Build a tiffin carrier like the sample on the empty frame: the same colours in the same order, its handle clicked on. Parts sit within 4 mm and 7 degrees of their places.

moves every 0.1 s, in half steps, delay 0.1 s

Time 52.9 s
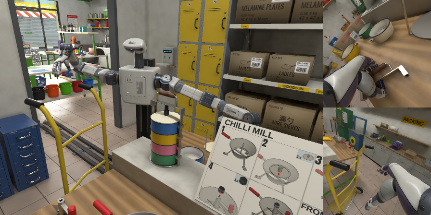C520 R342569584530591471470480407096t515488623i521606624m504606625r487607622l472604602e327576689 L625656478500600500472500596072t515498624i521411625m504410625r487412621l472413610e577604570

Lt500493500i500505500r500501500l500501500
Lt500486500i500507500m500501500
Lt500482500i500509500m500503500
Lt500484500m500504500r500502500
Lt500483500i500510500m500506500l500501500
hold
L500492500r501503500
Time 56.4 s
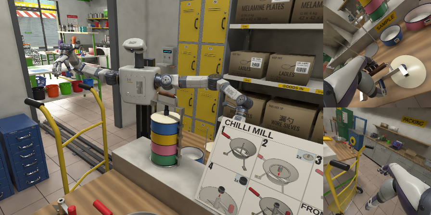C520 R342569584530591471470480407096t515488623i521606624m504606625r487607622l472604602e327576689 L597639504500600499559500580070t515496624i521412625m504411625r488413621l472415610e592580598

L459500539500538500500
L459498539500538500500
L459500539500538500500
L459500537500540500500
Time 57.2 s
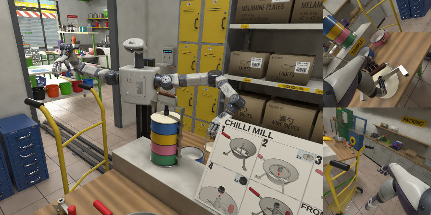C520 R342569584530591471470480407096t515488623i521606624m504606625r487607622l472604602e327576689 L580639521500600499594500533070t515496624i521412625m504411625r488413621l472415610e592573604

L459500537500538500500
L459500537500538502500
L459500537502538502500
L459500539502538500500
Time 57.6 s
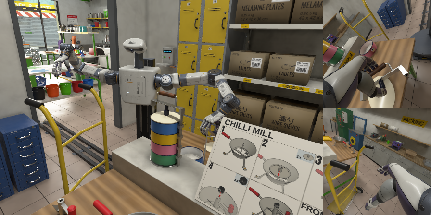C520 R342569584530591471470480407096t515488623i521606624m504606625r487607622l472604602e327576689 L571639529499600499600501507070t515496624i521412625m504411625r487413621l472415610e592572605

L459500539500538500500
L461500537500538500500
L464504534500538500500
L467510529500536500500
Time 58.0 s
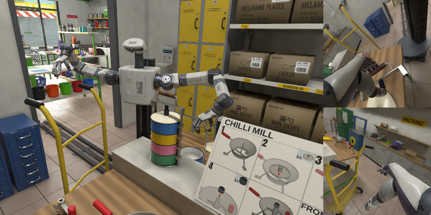C520 R342569584530591471470480407096t515488623i521606624m504606625r487607622l472604602e327576689 L563640537500600499598500479070t515496624i521412625m504411625r487413621l472415610e592572606

L472522524500526502500
L479534519502516502500
L488546511
L495552505500502500500
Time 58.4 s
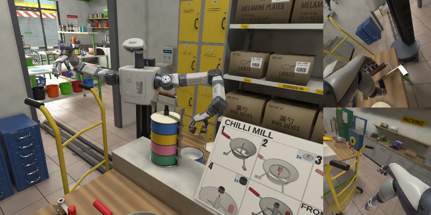C520 R342569584530591471470480407096t515488623i521606624m504606625r487607622l472604602e327576689 L559646541499600500594501466070t515496624i521412625m504411625r487413621l472415610e592574604

L500548502
L502536500
L500526500
L498518500
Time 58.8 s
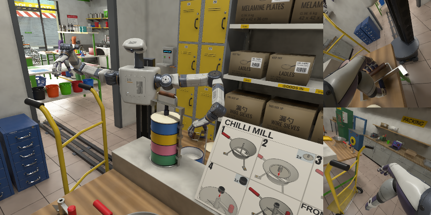C520 R342569584530591471470480407096t515488623i521606624m504606625r487607622l472604602e327576689 L559655541499600499594501466070t515496624i521412625m504411625r487413621l472415610e592576602

L500510500
L500504500
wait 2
Lt499492500i500505500m500502500r500501500
Lt500499500i500499500m500500501r500499500
Lt500502500i500498500m500498500r500498500l500499500
Lt500504500i500496500m500496500r500496500l500498500
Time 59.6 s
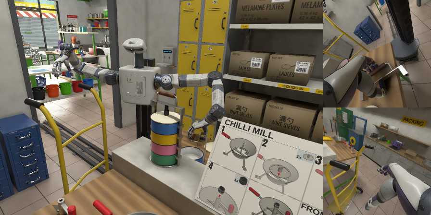C520 R342569584530591471470480407096t515488623i521606624m504606625r487607622l472604602e327576689 L559656541499600499594501466073t515498624i521410625m504410626r487412621l472415610e592576602

Lt500510500i500489500m500489499r500489500l500486496
Lt500508500i500491500m500491500
Lt500504500m500495500
Lr501498500l500497499
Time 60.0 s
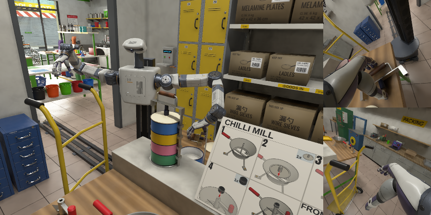C520 R342569584530591471470480407096t515488623i521606624m504606625r487607622l472604602e327576689 L559656541499600499594501466092t515507624i521400625m504400626r487401621l472402606e592576602

Lt500499500
hold
L500486500
L500460500
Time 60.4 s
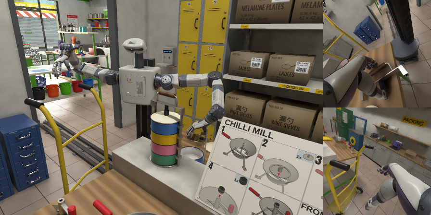C520 R342569584530591471470480407096t515488623i521606624m504606625r487607622l472604602e327576689 L559656541499600499594501466090t515506624i521400625m504400626r488400622l472401605e592576602

L499446494500498498500
L495450487500490498500
L491464479497480497500
L487478470497472495500
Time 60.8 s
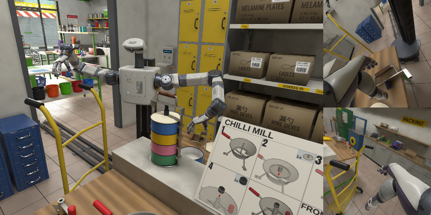C520 R342569584530591471470480407096t515488623i521606624m504606625r487607622l472604602e327576689 L558645538501600498596499473090t515506624i521400625m504400626r488400622l472401605e592573604

L486486464497466495500i500501500
L484488463497464495500
L484490463494464493500
L483490461494464493500
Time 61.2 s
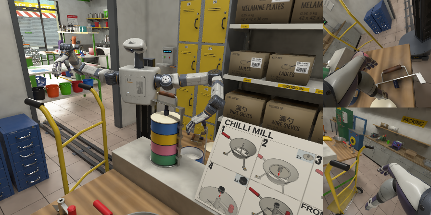C520 R342569584530591471470480407096t515488623i521606624m504606625r487607622l472604602e327576689 L555643531506600497600494498090t515506624i521401625m504400626r488400622l472401605e592573604

L483490461494464493500
L483490461496464493500
L483490461496464493500
L483488461494462493500
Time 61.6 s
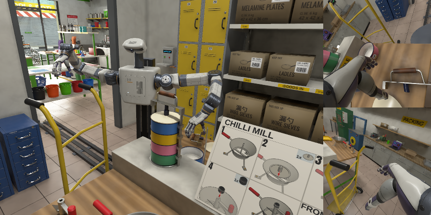C520 R342569584530591471470480407096t515488623i521606624m504606625r487607622l472604602e327576689 L552641524512599497597489521090t515506624i521401625m504400626r488400622l472401605e592574603

L483488461494464493500
L483490461494464493500
L483490461496464493500
L483490461494464493500
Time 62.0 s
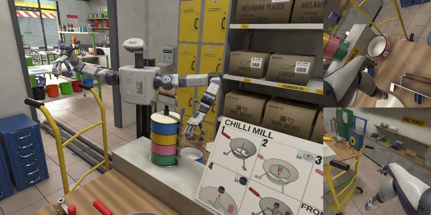C520 R342569584530591471470480407096t515488623i521606624m504606625r487607622l472604602e327576689 L549639515518598497588485546090t515506624i521401625m504400626r488400622l472401605e592576601

L483490461494464493500
L483490461494464493500
L487490466497468495500
L490492473497476497500
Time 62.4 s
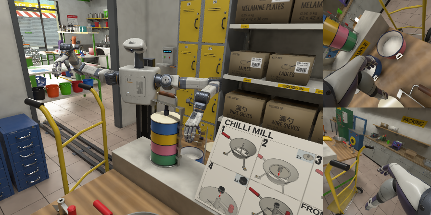C520 R342569584530591471470480407096t515488623i521606624m504606625r487607622l472604602e327576689 L546637507523597500571483568090t515506624i521401625m504400626r488400622l472401605e591585594

L494494483497484497500
L496498493
hold
hold
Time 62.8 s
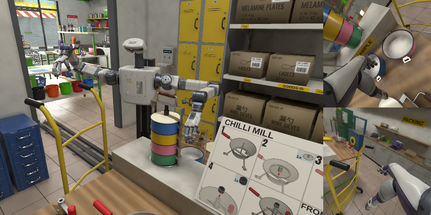C520 R342569584530591471470480407096t515488623i521606624m504606625r487607622l472604602e327576689 L545636505525597500566483574090t515506624i521401625m504400626r488400622l472401605e590589592

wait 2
L499498494498498502500
L497492486493498508500
L495484478488496511500
L494476471483494516500
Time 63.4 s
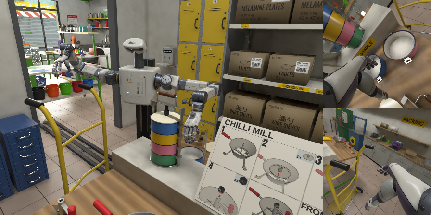C520 R342569584530591471470480407096t515488623i521606624m504606625r487607622l472604602e327576689 L544635503523597499565486574090t515506624i521401625m504400626r488400622l472401605e590589592

L492468461478492521500
L494456452472490524500
L494444444467490528500
L497430439462488531500e502478510
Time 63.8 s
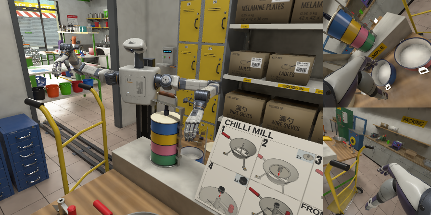C520 R342569584530591471470480407096t515488623i521606624m504606625r487607622l472604602e327576689 L542627493507598482561510579090t515506624i521401625m504400626r488400622l472401605e591586593

Re500500500 L499418437458486534500
Re502502498 L505402436455486536500e502468508
L505390438451486537500e499466506
L509372437447486538500e496456501
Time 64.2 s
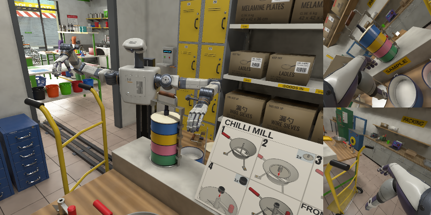C520 R342569584530591471470480407096t515488623i521606624m504606625r487607622l472604602e327576690 L541612482490590459549541577090t515506624i521401625m504400626r488400622l472401605e591584595

Re500500500 L513362444445486538500e495466497
L519360455444486536500e497468495
L523358466444488536500e494472493
L526364476446490536500e494476493
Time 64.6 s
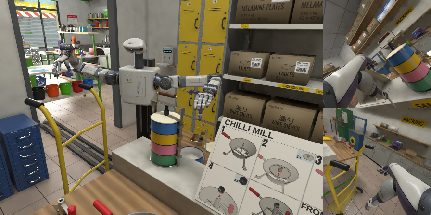C520 R342569584530591471470480407096t515488623i521606624m504606625r487607622l472604602e326577689 L544580468473559424523580555090t515506624i521401625m504401626r488400622l472401605e590575594

L527366484448490534500e492472490
L523380495451490531500e491476488
L523388503453490528500e491478488
L524404509458492525500e491482488
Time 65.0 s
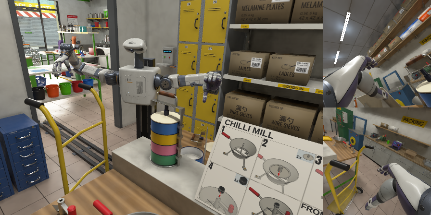C520 R342569584530591471470480407096t515488623i521606624m504606625r487607622l472604602e327576689 L549552465469522407499597523090t515506624i521401625m504401626r488400622l472401605e588570592

L521418512462494522500
L519430514468496521500
L515446513475496516500
L511460512480496512500
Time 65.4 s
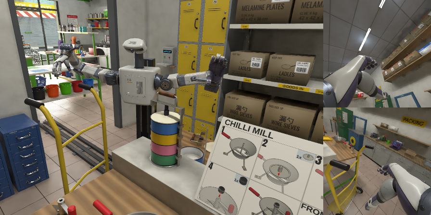C520 R342569584530591471470480407096t515488623i521606624m504606625r487607622l472604602e326577689 L553535467472493404483599498090t515506624i521401625m504401626r488400622l472401605e587567589

L508474509486498509500
L505488503
hold
hold
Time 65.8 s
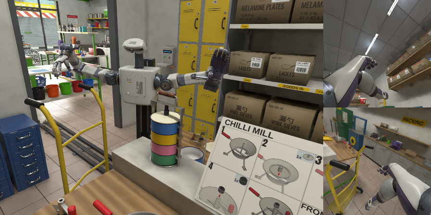C520 R342569584530591471470480407096t515488623i521606624m504606625r487607622l472604602e326577689 L554530469474484405478597490090t515506624i521401625m504401626r488400622l472401605e586566589

L516512527t500496500i500505500m500503500r500504500
L530526553t500487500i500513500m500511500r500512500l500507503
L531532561i500513500m500511500r500512500e522694526
L528530555t500489500i500513500m500511500r500512500l501507503e499686515
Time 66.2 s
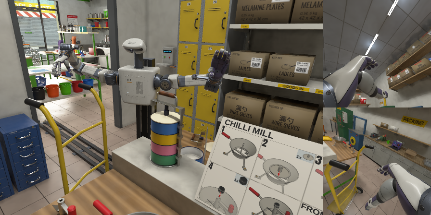C520 R342569584530591471470480407096t515488623i521606624m504606625r487607622l472604602e327576689 L558533475474484405478597490073t515497625i521411625m504408626r488409622l472404607e590589593

L528530553500500498500t500488500i500513500m500512500r500512500l501513502e485648517
L532534563t500488500i500511500m500512500r500512500l500515501e480624531
L540536579t500490500i500505500m500511500r500505500l500512500e480606551
L552544591t500498500i500502500m500506500r500504500l500503500e490574578
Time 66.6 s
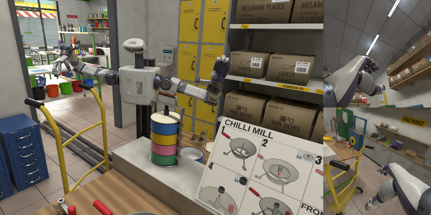C520 R342569584530591471470481407096t515488623i521606624m504606625r487607622l472604602e327577689 L564539487474485405479597490044t515483624i521425625m504422626r488423622l473421609e587617600

L555546593t500498500i500501500l500502500e503538602
L548544590500502498500t500498500i500503500e510506614
L544544589t500492499i500505500m500503499e507490619
L544546589t500499500i500499500m500500499e501482620
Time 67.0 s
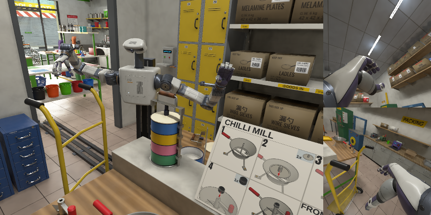C520 R342569584530591471470480407096t515488623i521606624m504606625r487607622l472604602e327577689 L576549506474485405479597490038t515480625i521428625m504427626r488426622l472424609e588622622

L542548589500502498500i500498500e492484614
L539556588m500499500e479502603
L534562583500502498500e468520589
L529574580499502496500e459532576
